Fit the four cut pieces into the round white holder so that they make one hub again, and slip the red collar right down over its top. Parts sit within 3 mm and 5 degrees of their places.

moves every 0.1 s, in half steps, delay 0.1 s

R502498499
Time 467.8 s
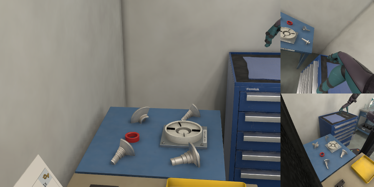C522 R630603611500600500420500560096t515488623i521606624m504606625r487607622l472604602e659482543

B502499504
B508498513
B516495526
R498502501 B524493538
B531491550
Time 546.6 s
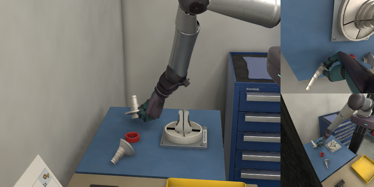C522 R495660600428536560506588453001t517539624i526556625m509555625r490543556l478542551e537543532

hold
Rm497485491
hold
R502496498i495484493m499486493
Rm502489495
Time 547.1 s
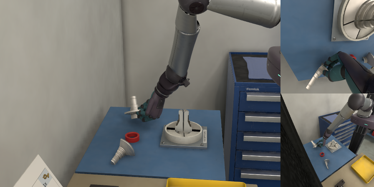C522 R495660600428536560506588453001t517539624i525556626m504554624r490543556l478542551e537543532

hold
Rt500531484i497482493m498486493
hold
R502500500504500503500
R502502500508500503500
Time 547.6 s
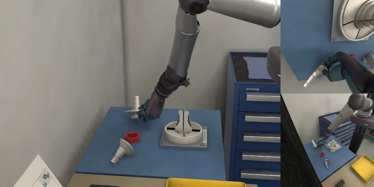C522 R495660599428536560506588453001t519540624i524557626m508555625r490543556l478542551e537542531

R504508501516502504500t498531484m496485491
R502514498523502505500
R503518496527502506500
R503518496527502508500
R502516500521502507500
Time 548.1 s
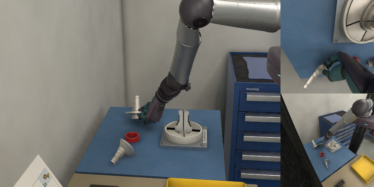C522 R495662599428527564503593464001t519540624i525557626m510555625r490543556l478542551e537552520

R502512500t498531484i496484493
R502510500508500503500
hold
R504504501502500500500
R502506502500500498500
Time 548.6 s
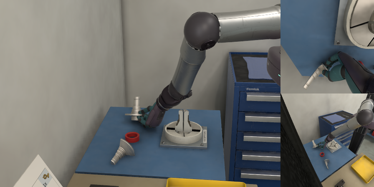C522 R495665599428519567500596473001t519539624i525556626m509554625r490543556l478542551e539563511

R502508500495498491500t498517493i498492497m497493496
R502508498492498483500t500501500i500501500m500501500
R503508494488496472500t500499500i500502500m501503500
R505506491485494463500t500498499i500505500m502506500
R503504490483492461500t500502499i500502500m501504500
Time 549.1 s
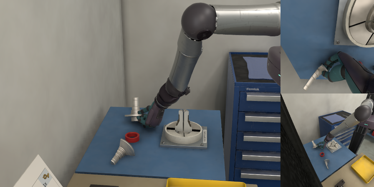C522 R494666599429528565509595469005t519535625i524557626m508552624r490543556l478542551e537555518

R503502492485494465500t500501499i500503500m501507501
R501502494486494470500t499499499i500502500m501510502r500498503l500498504
R499500494488494472500t498497499i500504500m499512502r501497504l500499503
R495498495488494472500t497497500i499502500m499513502r500499506l501498506e564470740
R490494497488494472500m499514502r500500504l501500503
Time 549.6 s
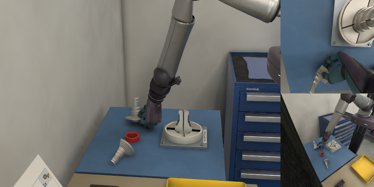C522 R495667597437552557534585460012t517532624i524562626m508556624r490541559l478541553e540534555

R493494493489494476500t499500500m498513502r500500502l500500503
R502498486490496482500m498512503r500500502l500500502
R511500481494498489500m498510503r500500502
R517502480t500499500i500501500m498511503r500500502e506502511
R523498479r500500502l501500501
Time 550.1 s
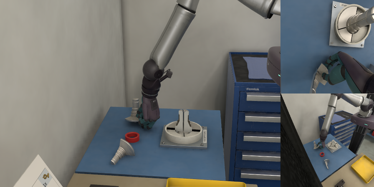C522 R495667595445566551548575455018t515531624i523563626m505563624r490541564l478540558e550535583

R527494478t500497500i500503500m499513502
R528480476m500512502l500499501
R528464476m501511502
R524446477500502500500m502506501
R519430481498508500500m502495499
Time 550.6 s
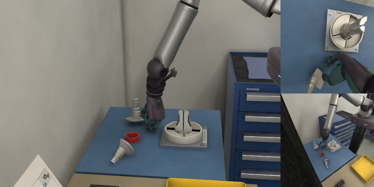C522 R500664591446567551549574454028t515528624i523566626m504575627r490540566l478539560e551531581

R512424488496524497500m501491499
R503426496493540495500m500492499
R492436501489556492500m500495499
R487446506487566492500
R485458508485572492500
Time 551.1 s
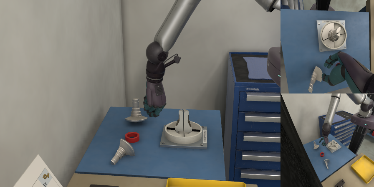C522 R502649588458570558540571443024t515528624i523566626m506567625r490540566l478539560e557520581

R484466510483574493500
R486474512482574495500
R486478512482574497500
R486482514484572500500
R486484514484572502500
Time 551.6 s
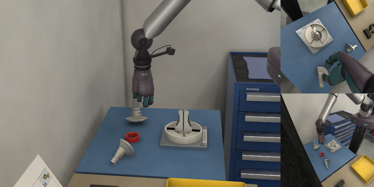C522 R500643591496579561505561421024t515528624i523566626m506566625r490540566l478539560e558521584

R488488514483572504500
R490490515483574506500
R490492517485574508500
R490492517484574510500
R490492517486572512500
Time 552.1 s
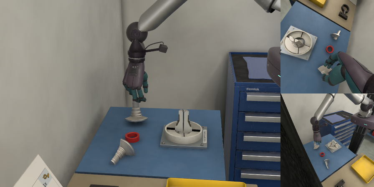C522 R498640593524586545459551424024t515528624i523566626m506566625r490540566l478539560e560523588

R491494517488572512500
R491496517490574513500
R494498515490574515500
R494496513491574517500
R496496516493572517500
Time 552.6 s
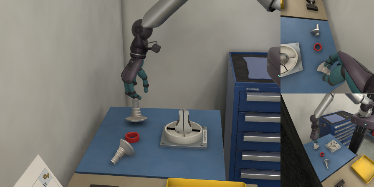C522 R496640596534592519420539455024t515528624i523566626m506566625r490540566l478539560e563521590

R496498514495572518500
R496500514499572518500
R496500514501574518500
R494500511502574516500
R496500512504574517500
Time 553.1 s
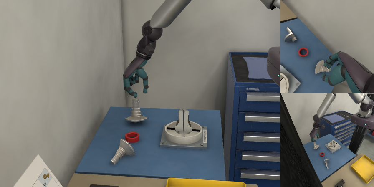C522 R494640599526596499404526504024t515528624i523566626m506566625r490540566l478539560e563516585

R496502512506572517500
R496502512508572515500
R497502510510572514500
R497502510512574514500
R497502510514574512500
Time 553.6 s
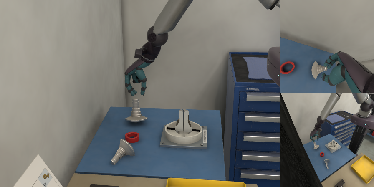C522 R493641601512599492418514556024t515528624i523566626m506566625r490540566l478539560e554514565

R497502510517574510500
R495502509517572509500
R491502507517570509500
R491502507517568507500
R493502503516556504500
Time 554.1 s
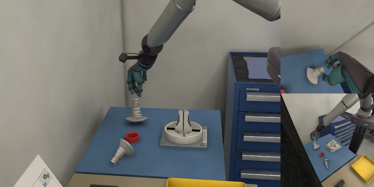C522 R491642604500600499460501591024t515528624i523566626m506566625r490540566l478539560e542530526

R496504501512542502500
R498502502508524501500
hold
hold
hold
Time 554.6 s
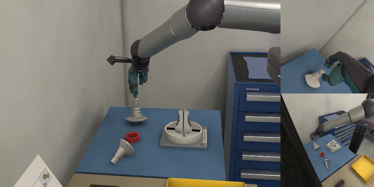C522 R489642604499600507488493599024t515528624i523566626m506566625r490540566l478539560e541549510

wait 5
R504500503
hold
hold
hold
R504504503498504500500
R504508503498508500500
R503518505500512500500
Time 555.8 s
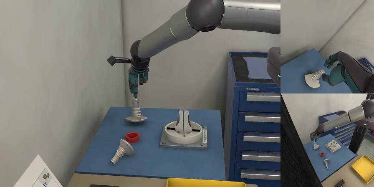C522 R490643605499600507488493599024t515528624i523566626m506566625r490540566l478539560e541550511

R503524507500514500500
R503528507500512500500
R503526507t500504500i500494500m500495500
R503522505
R502514502t500504500i500494499m500495500
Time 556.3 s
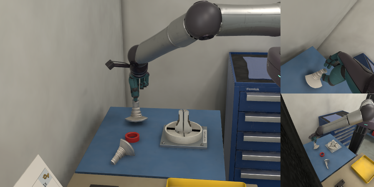C522 R490648606500600507497493600022t515528624i524565626m506565625r490540566l478539560e540556511

R502506502t500503500i500494499m500495500
Rt500503500i500495500m500495500
Rt500504500i500496500m500495500
Rt500504500i500495500m500495500
Rt500503499i500498499m500498499
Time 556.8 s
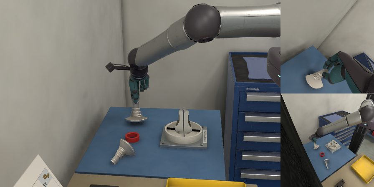C522 R490650606500600507497493600008t515533624i524556626m506557625r490540566l478539560e539557512

Rt501512496i499495498m500495497r500500498l501501498
Rt502520492i498492496m499492495r500500497
Rt502522492i497490496m499491495r500500497l501501497
Rt502521492i497489496m499490495r500500497
Rr500500497l500500498
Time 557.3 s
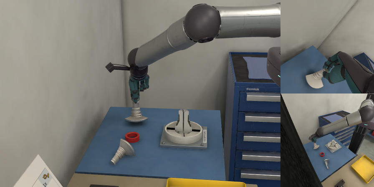C522 R490650606500600507497493600004t515536624i524555625m506556625r490541563l479540557e539558512

Rr500500497l500500498
Rr500500497l500500498
hold
Rr500501497l500501498
R502492500
R502484500
